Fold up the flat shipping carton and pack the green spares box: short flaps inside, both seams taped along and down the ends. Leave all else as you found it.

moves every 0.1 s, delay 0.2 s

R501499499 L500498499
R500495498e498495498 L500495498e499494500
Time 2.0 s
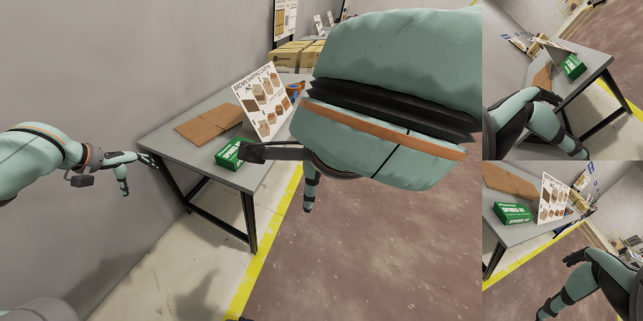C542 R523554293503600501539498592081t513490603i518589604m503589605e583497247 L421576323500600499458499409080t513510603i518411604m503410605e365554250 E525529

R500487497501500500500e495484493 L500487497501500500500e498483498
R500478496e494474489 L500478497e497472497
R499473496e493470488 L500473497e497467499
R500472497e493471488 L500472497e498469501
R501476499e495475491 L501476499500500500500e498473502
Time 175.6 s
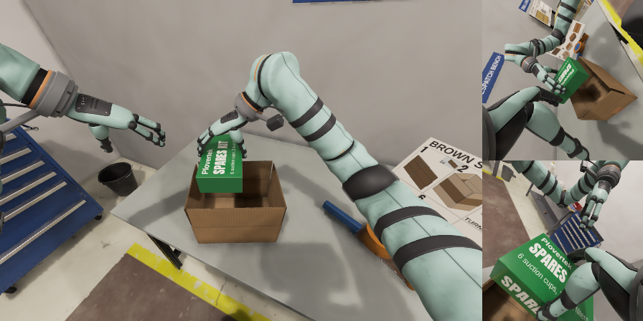C541 R490562328494600502400494497081t513491603i518597600m503596603e565562303 L444548319491594532403500474080t513510603i518411604m503410605e385561279 E500533

R502500499
R496510503500499500500
R490520507500498500500
R492523505
R498521501
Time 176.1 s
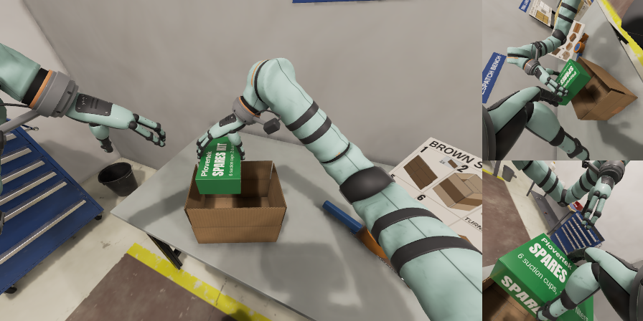C541 R488566330494600502400494496081t513491603i517597600m503596603e564563303 L444548319491594532403499474080t513510603i518411604m503410605e385561279 E500533

R501512498
hold
hold
hold
hold
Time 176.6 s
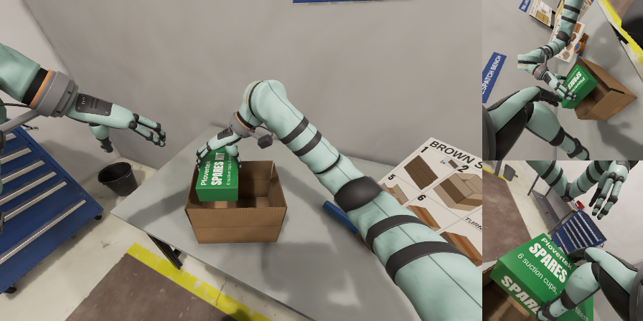C541 R487574331494600502400494495081t513491603i517597600m503596603e562569302 L444548319491594532403499474080t513510603i518411604m503410605e385561279 E500533

Re511486503
Rt500525502i499478505e523468505
Re525459503
Re521455501
Re516455499
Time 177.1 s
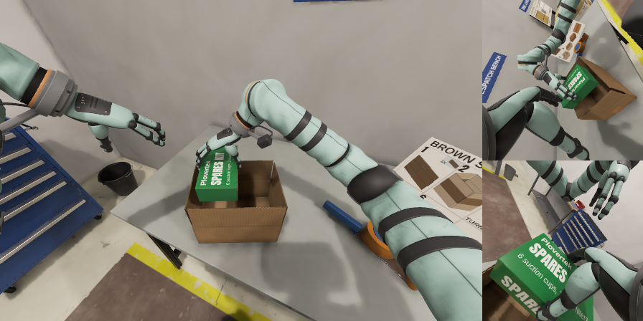C541 R486574331495600502400495495081t513490603i517596600m503595603e568562303 L444548319491594532403500474080t513510603i518411604m503410605e385560279 E500533

Re510456497
Re507455494
Re501455493
Re497459492
Rt498525502i500478505m500483502e493460490 Le501502501
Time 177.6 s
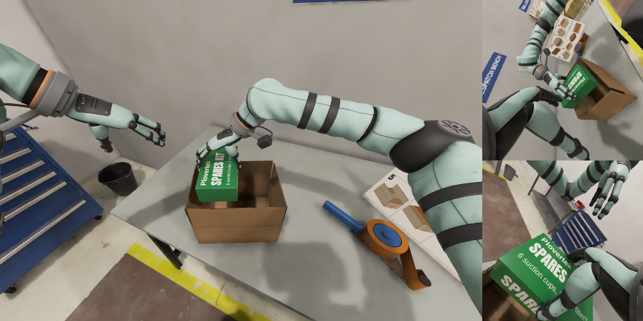C541 R486574331494600502400495495081t514490603i517596599m503595603e575538302 L444548319491594532403500474080t513510603i518411604m503410605e385561279 E500533

Re490462489
Re490474492
hold
hold
hold
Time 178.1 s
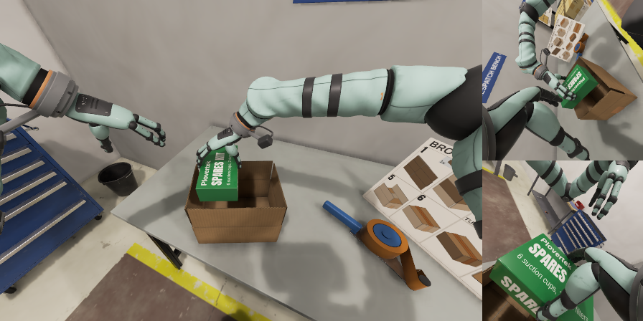C541 R487574331494600502400494496081t513490603i518596600m503595603e572517297 L444548319491594532403500474080t513510603i518411604m503410605e385561279 E500533

R503510500
R504522501e503521508
R503532500e505533511 Le501501501
R502540500
R501544499501500500500
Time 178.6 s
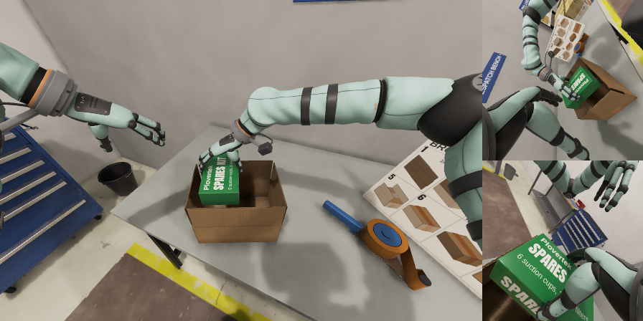C541 R487580331494600502400494495081t513490603i518596600m503595603e573520298 L444547318491594532403500474080t513510603i518411604m503410605e385560279 E500533

R501547498
R502547498
R502546498e496529505
R502543498e494527504
R501537498e494526503
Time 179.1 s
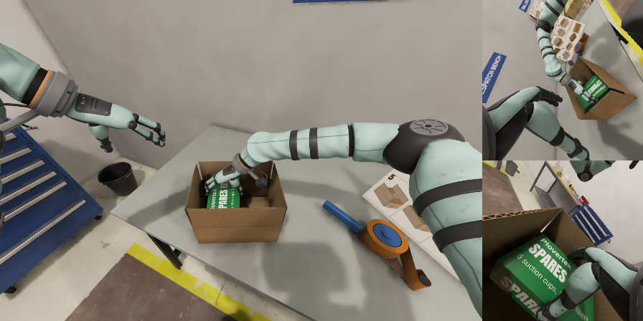C541 R488608332495600502400495495081t513490603i518596600m503595603e573538303 L444548319491594532403500474080t513510603i518411604m503410605e385561279 E500533

R501527499e496521501
R501517499e496516501
R501512499e497512500
R501511498e498511500
R501505499e499507500
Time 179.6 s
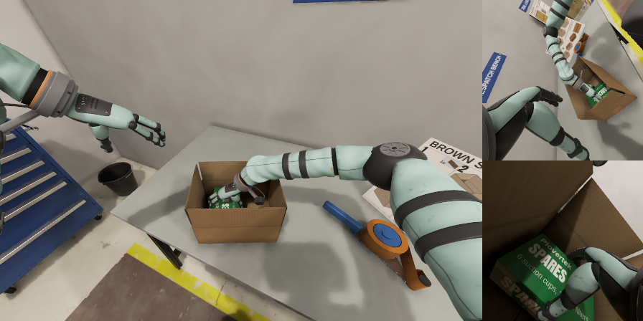C541 R488625332495600502400495495081t513490603i518596600m503595603e570550304 L444548319491594532403500474080t513510603i518411604m503410605e385561279 E500533

Re499503500
Rt498524502i500478506
hold
R501500499t498517502i500484505m501487502
Rt499506501i500494502m500496501
Rt500499500i500500499m500501500
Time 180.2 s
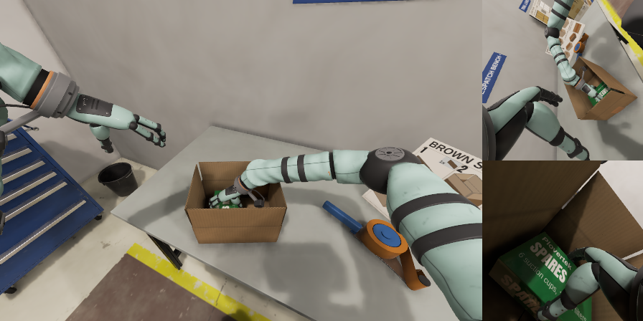C541 R488627332494600502400494495081t513490603i517596599m503595603e570552304 L444548319491594532403500474080t513510603i518411604m503410605e385561279 E500533

Rt500499500i500501499m500501499
Rt500499500i500501499m500501499
Rt500499500i500501499m500501498
R501498498t500497499i500505496m500505496
Rt500491495i500511492m500508493
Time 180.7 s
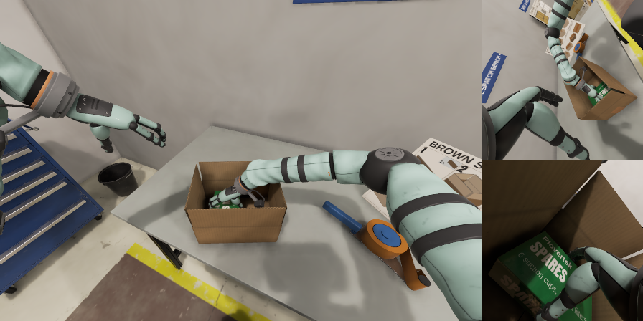C541 R488628332494600502400494495081t513486602i517599597m504598601e570552304 L444548319491594532403500474080t513510603i518411604m503410605e385561279 E500533

Rt501484488m500512490
Rt499488490m500507494
Rt498495496i500502499m500502499
Rt498502501m500497503
Rt500502502i500499501
